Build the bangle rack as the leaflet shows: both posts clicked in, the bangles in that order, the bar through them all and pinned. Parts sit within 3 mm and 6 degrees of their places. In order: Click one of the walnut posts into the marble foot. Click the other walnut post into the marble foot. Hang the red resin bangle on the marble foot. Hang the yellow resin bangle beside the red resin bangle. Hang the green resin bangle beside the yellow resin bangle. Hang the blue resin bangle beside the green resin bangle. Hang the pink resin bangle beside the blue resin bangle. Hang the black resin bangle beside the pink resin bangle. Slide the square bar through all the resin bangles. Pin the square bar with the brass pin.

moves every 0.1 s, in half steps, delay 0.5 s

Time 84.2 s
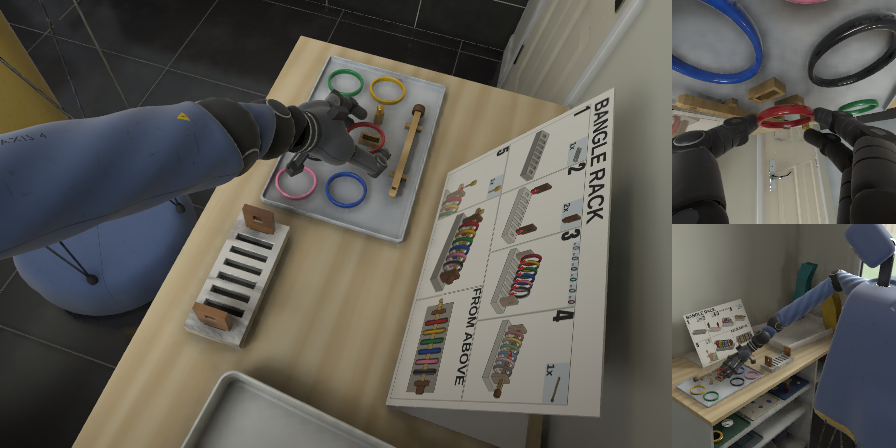C560 R523657384559562552442487580063t500456673i515546676m485538674e411552264

R494466499
R493452496e489470490
R489440490503504504500
R485440486504510509500
R480454481511516514500
R479472480514522521500e476486481
R478486478516524521500
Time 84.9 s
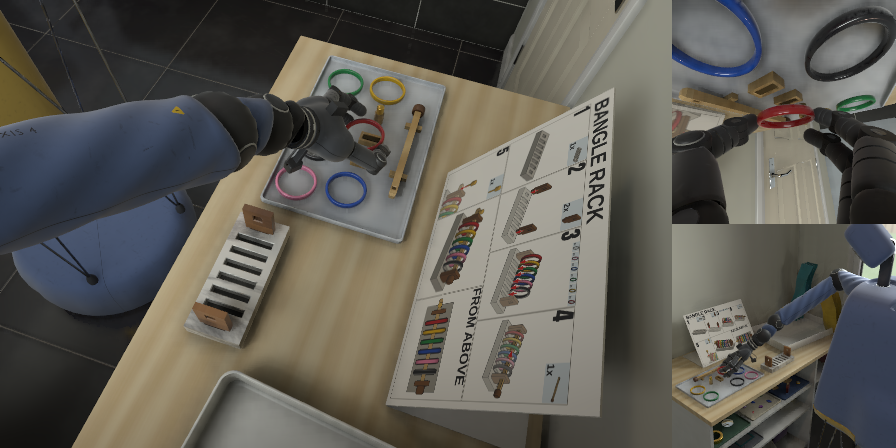C560 R522653384559562552442487580063t500456673i515546676m485538674e410550263

R480488481516524521500
R479492479516524521500e479496485
R479494479515526523500
R479494479517526524500
R479492479518524522500
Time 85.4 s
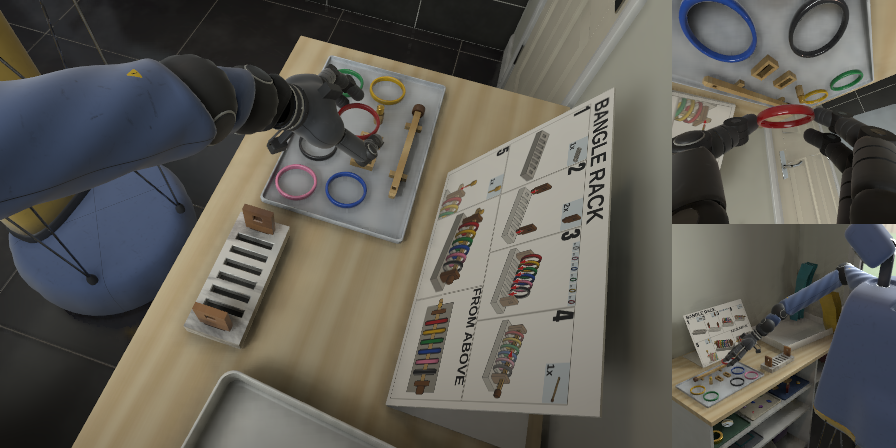C560 R518641379559564550454476585063t500456673i515546676m485538674e404542258

R480492477516524521500
R478492478515526523500
R478492478515526523500
R478492478516524521500e477490488
R478492478516524521500
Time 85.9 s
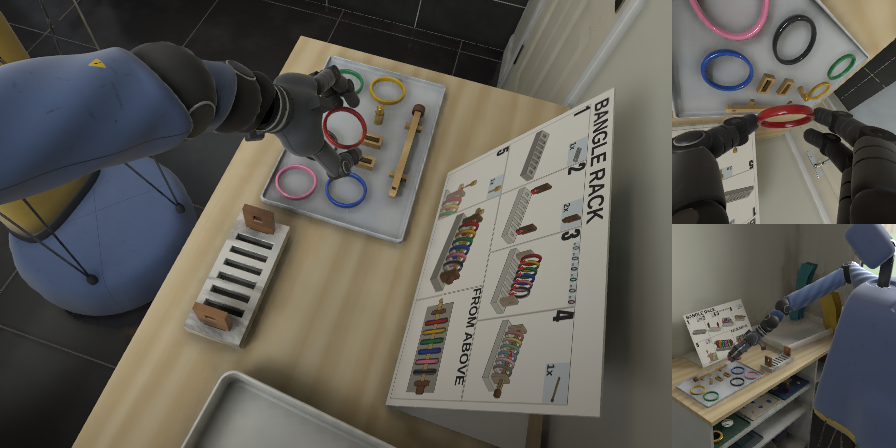C560 R513640373557568547482455587063t500456673i515546676m485538674e398541255

R478490478516524521500
R478492478515524523500
R479492479515526523500
R479492479516526521500
R479494479516524521500
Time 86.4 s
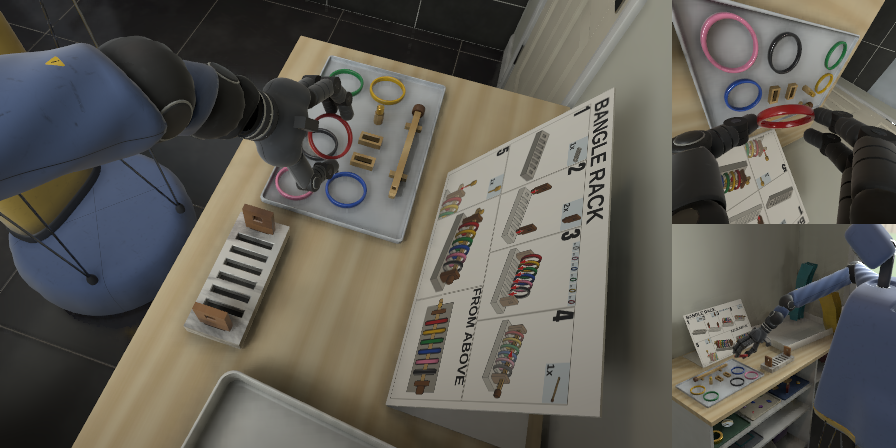C560 R507638366553572545512441580063t500456673i515546676m485538674e391540251

R480492477516524521500
R479492474515526523500
R479492476517526524500e476492490
R479492479518524522500
R480492477516524521500
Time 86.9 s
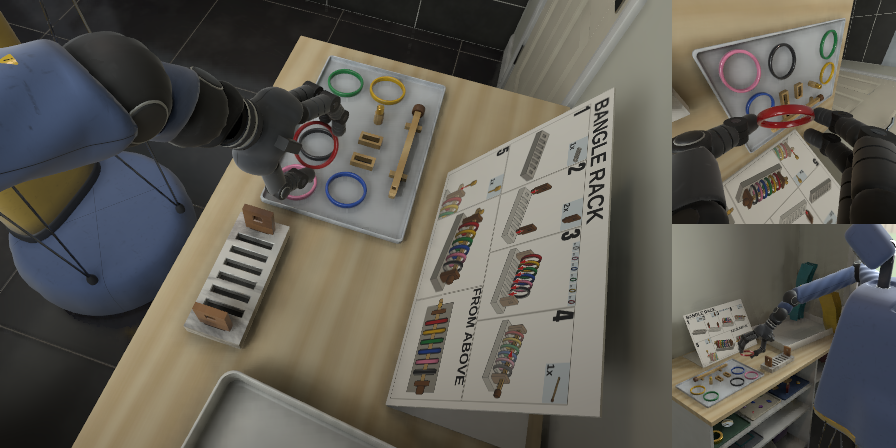C560 R501637359549575544542435563063t500456674i515546676m485538674e385539248

R476494477515524523500
R476492477516524521500
R479492476516526521500
R479494476516526521500
R480492477516524521500e471498490
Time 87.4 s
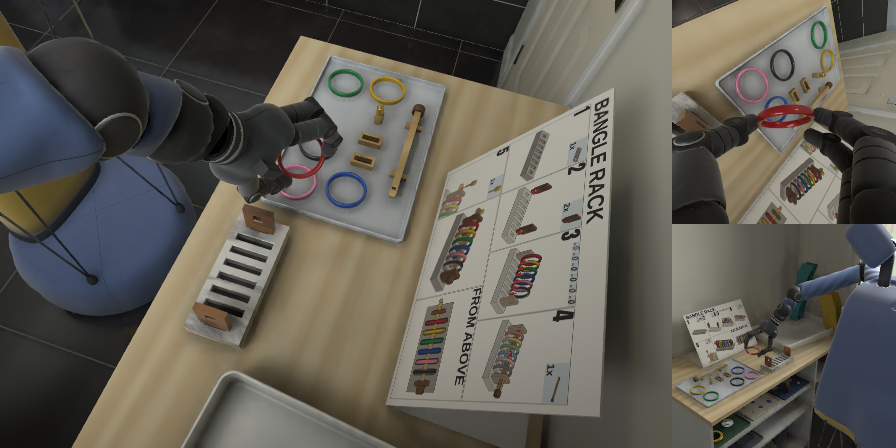C560 R496635352544577546567438540063t500456674i515546676m485538674e378538245

R479492479516524521500
R480490481515524523500
R479492479517524524500
R478492478518524522500
R478494478516524521500
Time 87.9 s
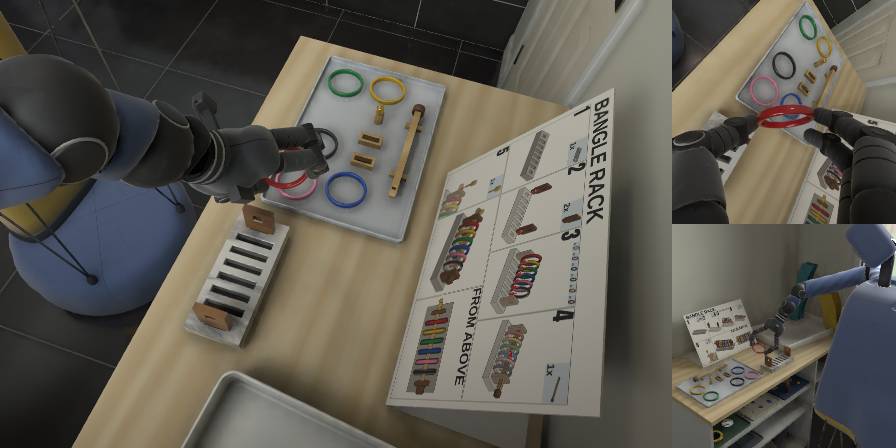C560 R489634345540578548585449513063t500456674i515546676m485538674e370539243

R479494476516526521500
R480496477516526521500
R480500477516524521500
R481514479515520519500
R484528483513518515500e480510495
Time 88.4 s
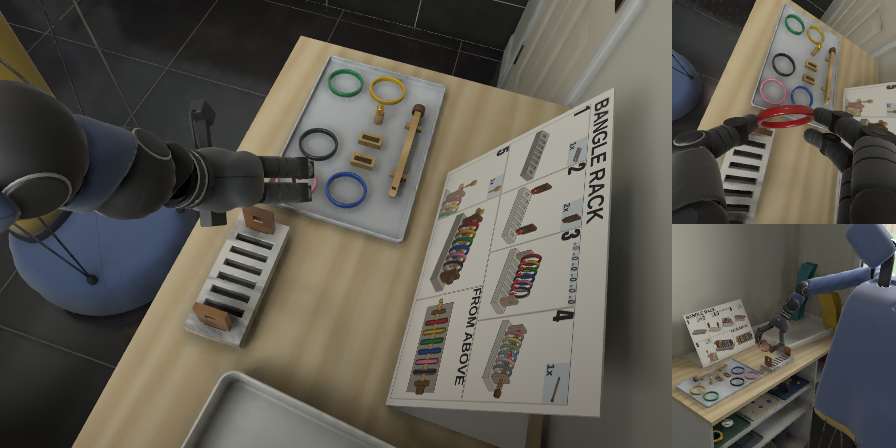C560 R484633339535578552594468485063t500456674i515546676m485538674e363539240

R489538490506510510500
R496540498
R499544502
R499542502
R496538503
